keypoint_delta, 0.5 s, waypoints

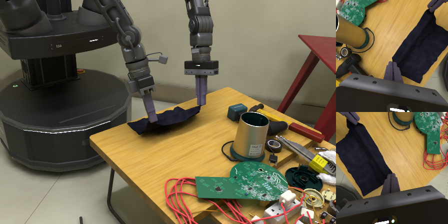R -16 535 875, 30 94 -16, 29 -25 -92, 1. L 153 536 1004, 9 95 -31, -83 24 50, 2. Camera 937, 3 50 86, 100 -6 0

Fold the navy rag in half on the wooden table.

R452493537534487486539483500 L478493554500486463485482460
